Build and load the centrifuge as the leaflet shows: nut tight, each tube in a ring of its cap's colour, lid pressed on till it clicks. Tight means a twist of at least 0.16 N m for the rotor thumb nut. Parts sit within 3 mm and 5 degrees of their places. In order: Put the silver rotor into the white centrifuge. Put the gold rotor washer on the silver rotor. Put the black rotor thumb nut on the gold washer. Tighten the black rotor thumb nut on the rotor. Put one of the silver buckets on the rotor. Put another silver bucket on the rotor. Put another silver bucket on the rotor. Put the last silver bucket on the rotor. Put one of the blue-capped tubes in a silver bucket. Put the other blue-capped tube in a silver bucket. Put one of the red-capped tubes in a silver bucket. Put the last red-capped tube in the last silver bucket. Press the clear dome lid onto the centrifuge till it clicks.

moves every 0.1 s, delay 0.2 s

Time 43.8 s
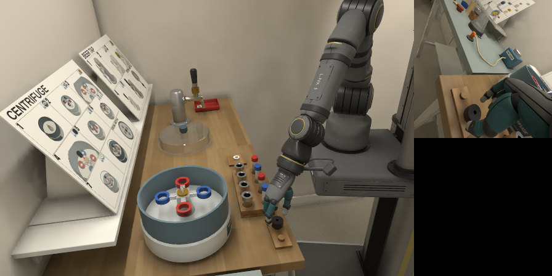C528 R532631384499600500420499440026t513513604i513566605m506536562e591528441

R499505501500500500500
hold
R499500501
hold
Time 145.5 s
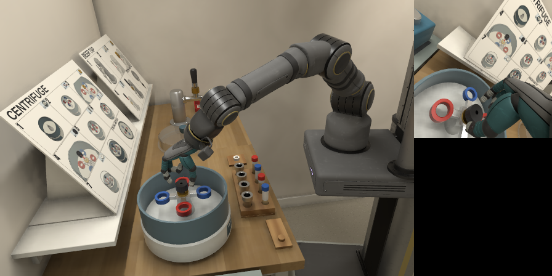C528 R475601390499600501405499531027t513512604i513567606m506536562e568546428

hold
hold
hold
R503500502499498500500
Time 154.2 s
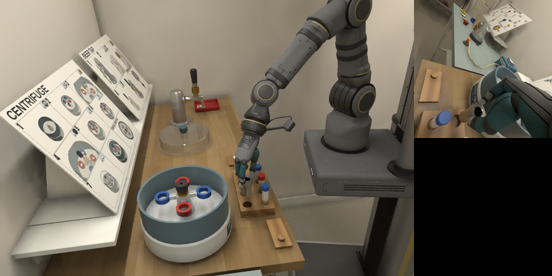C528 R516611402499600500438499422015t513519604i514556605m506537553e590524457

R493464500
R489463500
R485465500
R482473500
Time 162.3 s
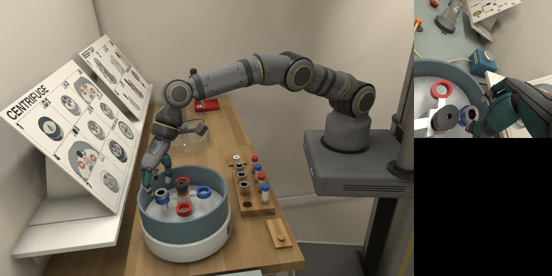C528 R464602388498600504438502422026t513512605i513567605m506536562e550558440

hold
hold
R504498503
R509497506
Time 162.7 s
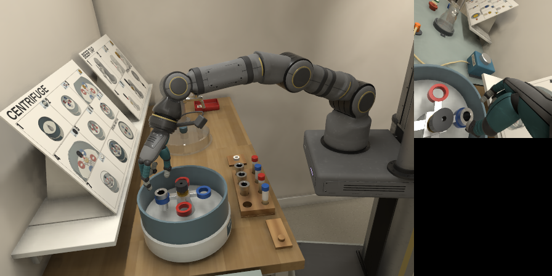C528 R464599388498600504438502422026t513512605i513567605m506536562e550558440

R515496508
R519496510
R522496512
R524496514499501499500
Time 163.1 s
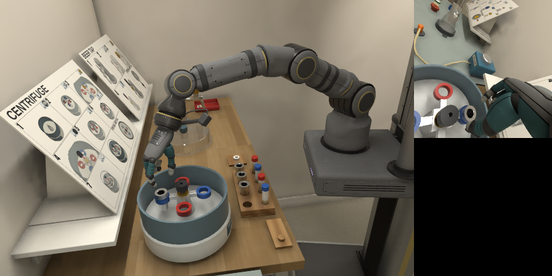C528 R468599390498600504438502422026t513512605i513567605m506536562e555550441

R526496515
R528497516
R530497517
R531498517
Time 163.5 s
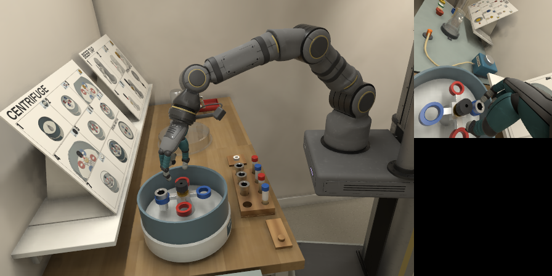C528 R477598394499600503437501422026t513512605i513567605m506536562e563539446

R532498517499501499500
R532499517
R533499518499501499500
R533500518
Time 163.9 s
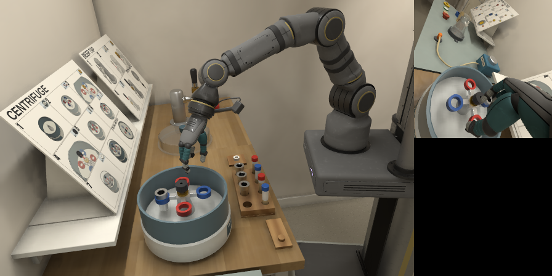C528 R488597400499600502436501423026t513512605i513567605m506536562e573531451

R534501518499501500500
R534504518
R535509518
R535515517499500499500
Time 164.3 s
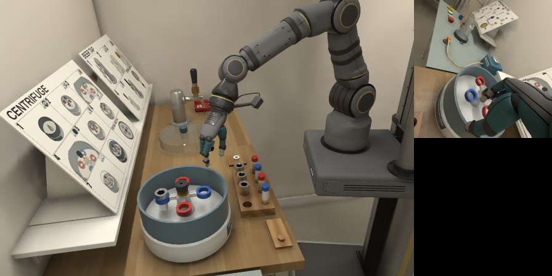C528 R500598406498600501435500424026t513512605i513567605m506536562e584526456

R532519516
R527522515
R520523512
R513523508
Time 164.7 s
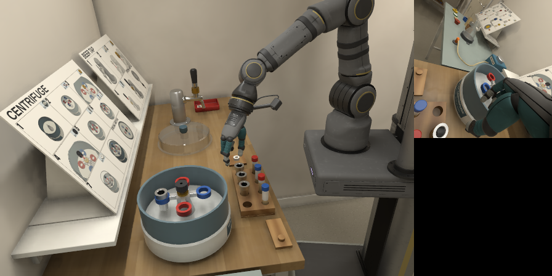C528 R512604411499600500435499424026t513512605i513567605m506536562e593524459

R507523505
R504524504
R502524503
R501523502
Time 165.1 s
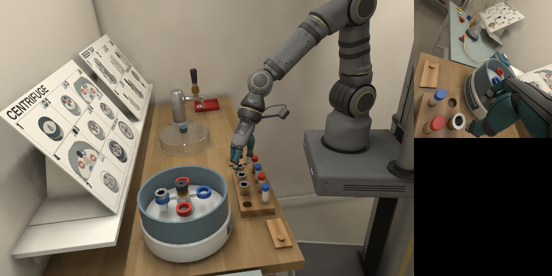C528 R515612413499600500435499424026t513512605i513567605m506536562e592524459

R500521501
R500518501
R500511501
hold
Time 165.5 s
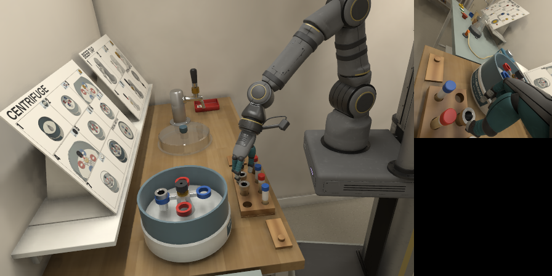C528 R516620413499600500435500424026t513512605i513567605m506536562e588525458

hold
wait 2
R499501501
R499503501
R499505501
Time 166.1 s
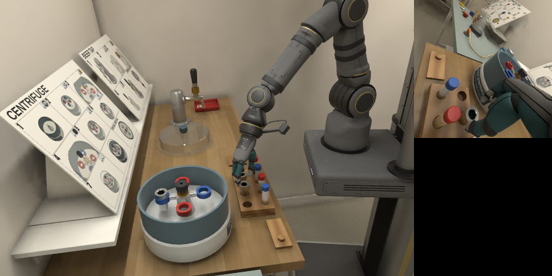C528 R516621413499600500435499424026t513512605i513567605m506536562e587525458

R500506501
R500507501
R500507501
R500507501
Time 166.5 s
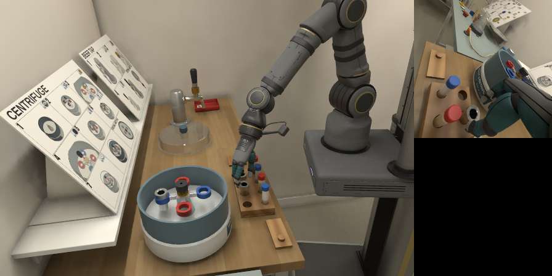C528 R516623414499600500435499424026t513512605i513567605m506536562e586525458

R500506501
R499505501
hold
hold
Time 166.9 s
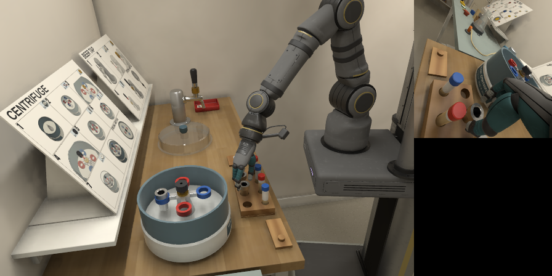C528 R516626414499600500435500424026t513512605i513567605m506536562e584526457

hold
Rt500503500i500497500
Rt500505500i500495500
Rt500506499i500495500
Rt500505499i500495500
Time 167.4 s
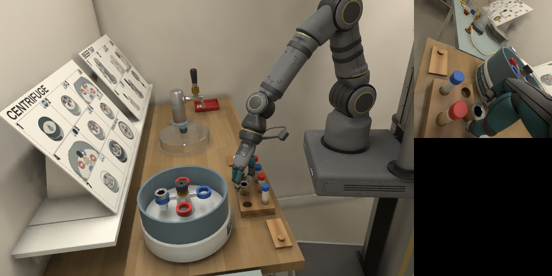C528 R515626414499600500435499424023t513514605i513564605m506536562e584526457

Rt500505500i500495500
Ri500495500
Rt500503500i500495500
Rt500502499i500497499
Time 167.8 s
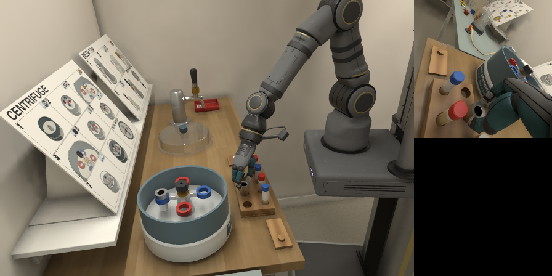C528 R515626414499600500435499424015t513519605i513559605m506536562e584526457

Rt500506498i501494498m500500499
Rt500511497i501490497m500500497
hold
Rm500500497
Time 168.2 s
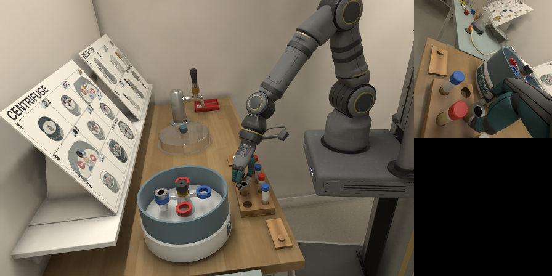C528 R515626414499600500435499424014t513520604i513557605m506536561e584526457

Rt501510498m500500497
hold
Rm500500497
hold
hold
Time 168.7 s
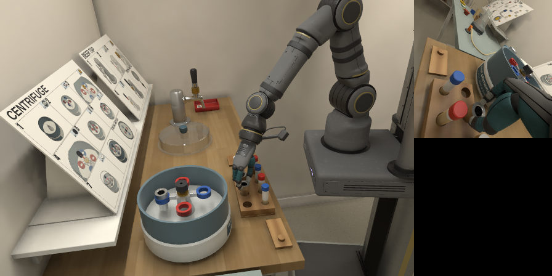C528 R515626414499600500435499424013t513520604i512557605m506536556e584526457

Rm500500498
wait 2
R500495501m500501499
R500490501
R500485501
R500482501
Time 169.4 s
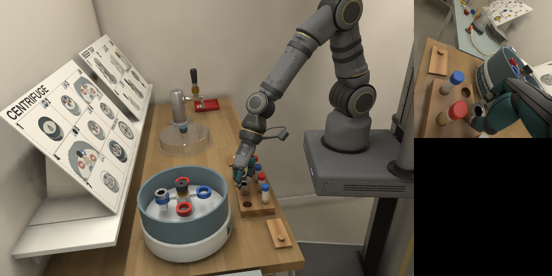C528 R516625414499600500435499424014t513520604i512557605m506537553e585526458

R500478500
R499475500
R499472500
R498470501
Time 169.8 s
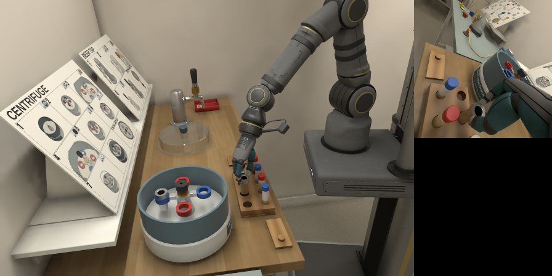C528 R516619414499600500435499424014t513521604i512557605m506537553e589524459

R497467499
R496465497
R493463494
R490463492
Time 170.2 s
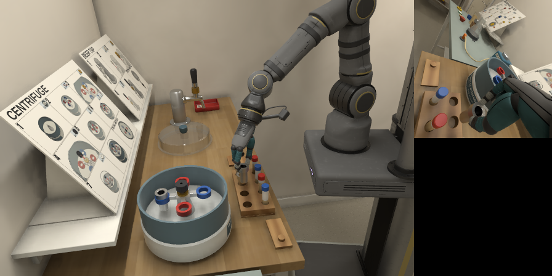C528 R515608413499600500435499424014t513521604i512557605m506537553e595523460

R487468490
R485475488
R482484485
R479490483
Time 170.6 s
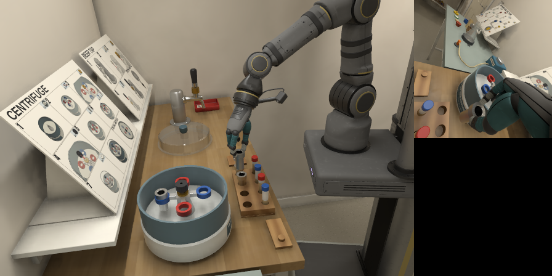C528 R512596410499600500435500424014t513521604i512557605m506537553e594523460

R476494480
R474496478
R474497477
R474497478
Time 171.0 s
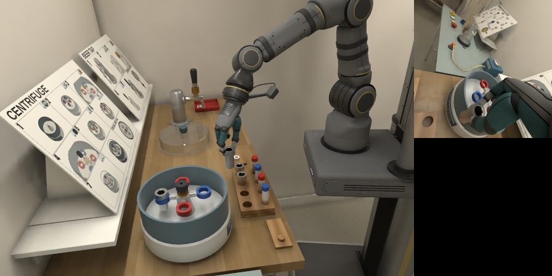C528 R503592403499600500435500424014t513521604i512557605m506537553e586525457

R476498481
R478499483
R482503486
R485506488
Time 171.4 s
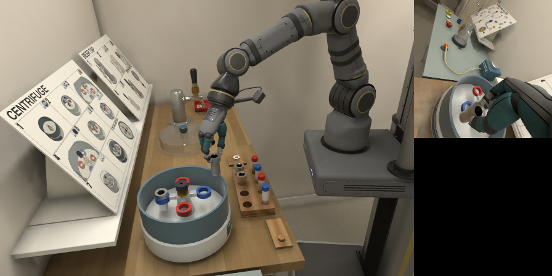C528 R495592396500600501435500424014t513521604i512557605m506537553e578529452

R488508491
R490508493e491507490
R494505496
R497502499
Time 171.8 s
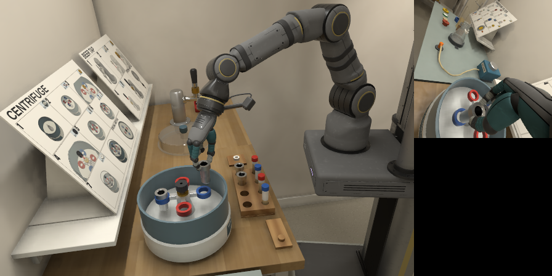C528 R490594391499600500435500424014t513521604i512557605m506537553e573532449

hold
hold
hold
R500500501
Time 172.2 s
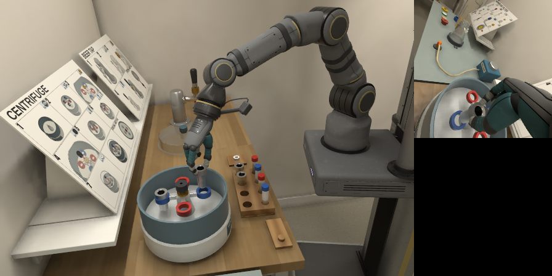C528 R489595391499600500435500424014t513521604i512557605m506537553e572533448

R500502501
R500504502
R500506502
R500506502500500501500
R500507501
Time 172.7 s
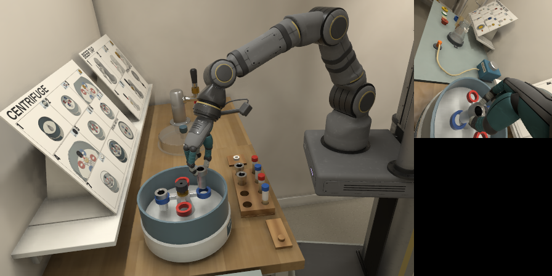C528 R489596391499600500435500424014t513521604i512557605m506537553e572533448

R500506501
R500507501
R500506501
R500506501
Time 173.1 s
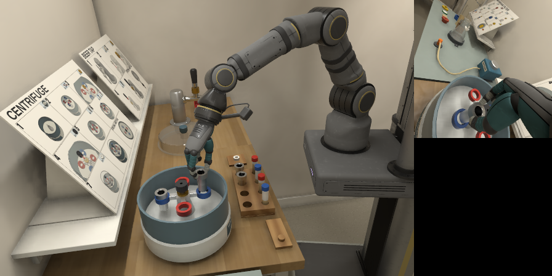C528 R489599391498600500435499424014t513521604i512557605m506537553e572533448

R500506502
R500506502
R500506501
R500506501
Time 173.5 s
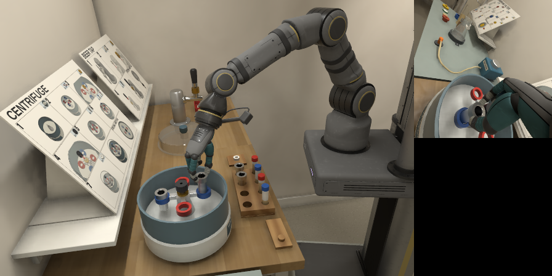C528 R489601391498600500435499424014t513521604i512557605m506537553e571533448

R500506501
R499507501
R500507501
R500507501
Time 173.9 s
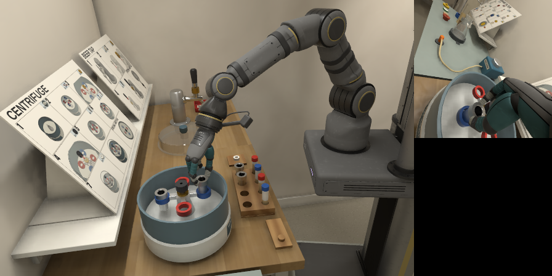C528 R489603391498600500435499424014t513521604i512557605m506537553e571534448

R500506501
R500506501
R500507501
R500507501
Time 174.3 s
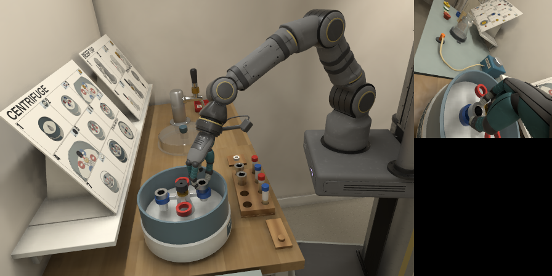C528 R489606391498600500435499424014t513521604i512557605m506537553e570534448

R500506501
R500506501
hold
hold
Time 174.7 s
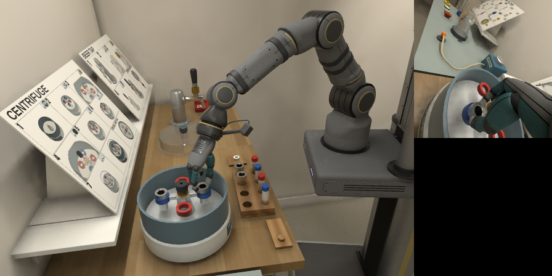C528 R489609391498600500435499424014t513521604i512557605m506537553e569534447

R500499501
hold
hold
hold
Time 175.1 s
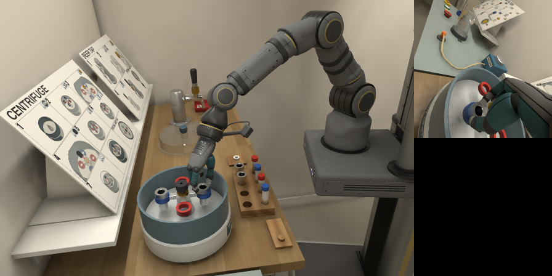C528 R489609391498600500435499424014t513521604i512557605m506537553e569534448

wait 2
Rt500506499i501495499
Rt500501500i500499500
Rt500499500i500501500
Rt500498500i500501500
Rt500498500i500502500
Rt500497500i500503500
Rt500494500i500506500m500499503
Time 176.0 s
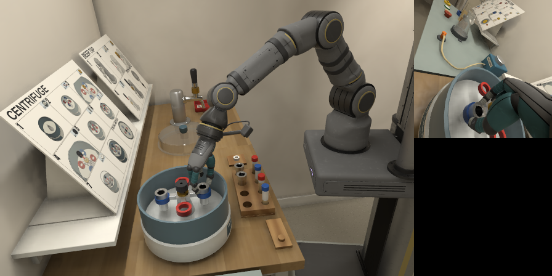C528 R489609391498600500435499424018t512518604i512560605m506537553e569534447

Ri500506500m500499506
Rm500499506
Rm499500505
Rm499500504
hold
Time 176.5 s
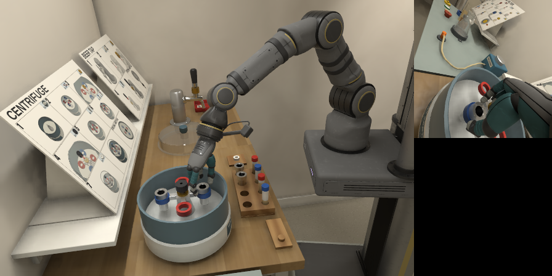C528 R489609391498600500435499424025t512513604i512566605m506536559e569534447

R499496501
R499488501
R499481501
R500477501
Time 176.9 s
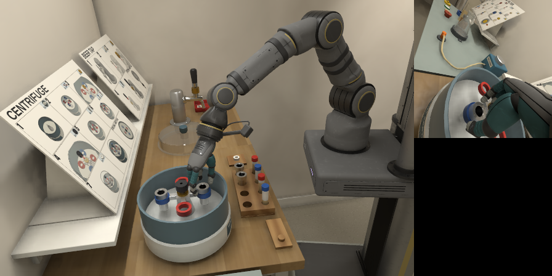C528 R489608391498600500435499424026t512512604i512566605m505536562e569534448

R500480501
R500487501
R500494501
hold
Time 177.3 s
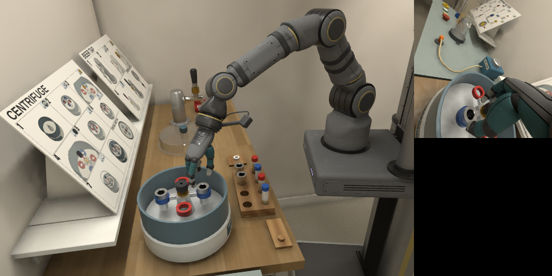C528 R489601391498600500435499424026t512512604i512566605m505536562e571533448

hold
hold
R504498506
R507497511
R512496516
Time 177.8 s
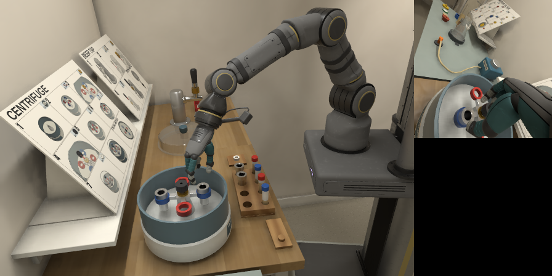C528 R489600391498600500435499424026t512512604i512566605m505536562e572533448

R514496519
R516495522
R518495525
R519496528500500499500
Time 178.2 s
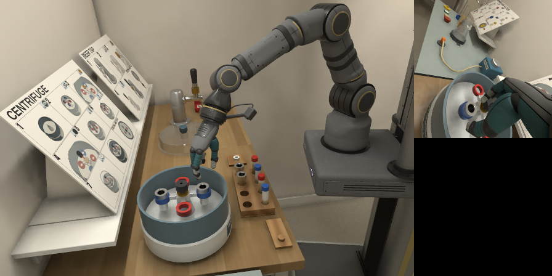C528 R493599396498600500435499424026t512512604i512566605m505536562e577529452

R520497529
R520498529
R521499529
R522501530
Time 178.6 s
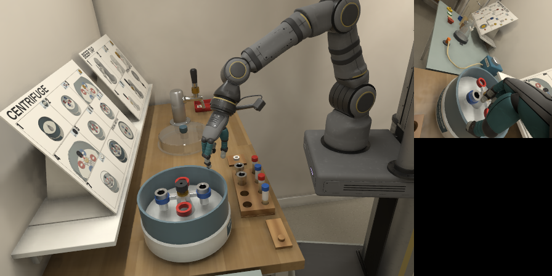C528 R500598405498600500435499424026t512512604i512566605m505536562e585526457

R522505531
R522512531
R521519531
R518524526
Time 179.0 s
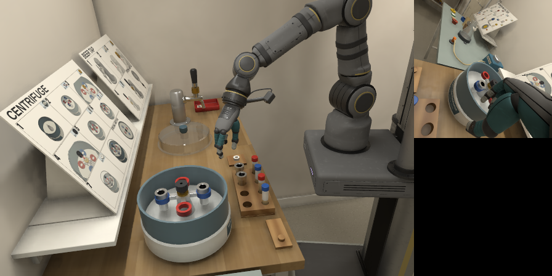C528 R508599416498600500435499424026t512512604i512566605m505536562e593524461

R514527520
R509528512
R505528508
R503526504500501499500
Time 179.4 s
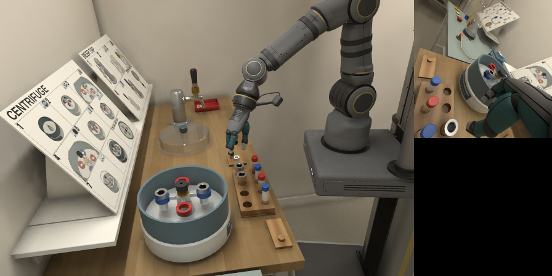C528 R514607424498600500435499424026t512512604i512566605m505536562e595523462

R501525502
R501523501
R500519501
R500512501
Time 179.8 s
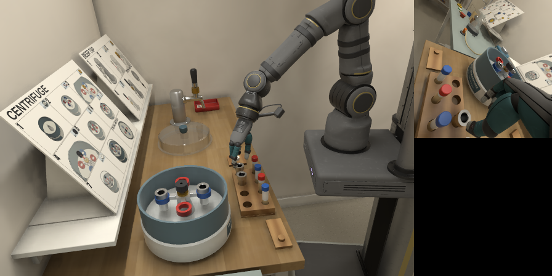C528 R515617425499600500435499424026t512512604i512566605m505536562e591524461

hold
R500501501
hold
hold
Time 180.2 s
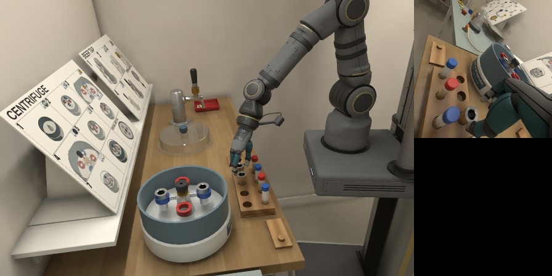C528 R515621425499600500435499424026t512512604i512566605m505536562e589524461

hold
R499501501
R499503501
R499505500
R500506500
R500507500
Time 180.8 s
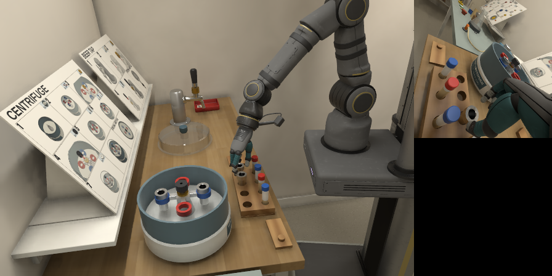C528 R515622425499600500435499424026t512512604i512566605m505536562e588524460

R500507501
R500507501
R499506501
R499505501
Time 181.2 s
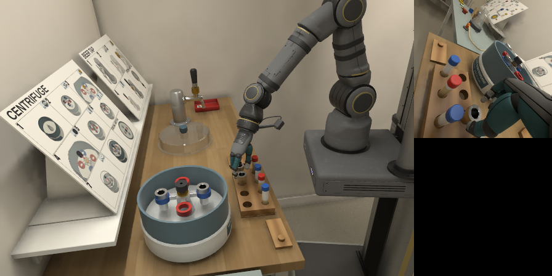C528 R515624425499600500435499424026t512512604i512566605m505536562e586525460

R499504501
hold
hold
hold
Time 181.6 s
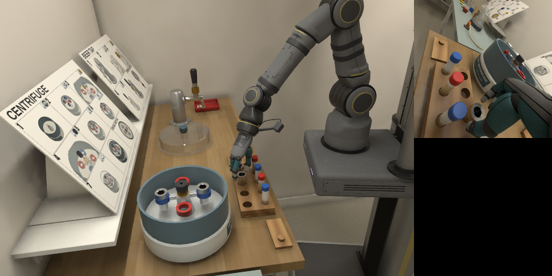C528 R515626425499600500435499424026t512512604i512566605m505536562e585525460

Rt500502500i500498500
Rt500505500i500495500
hold
Rt500504500i500496500
Rt500504500i500496500
Ri500496500
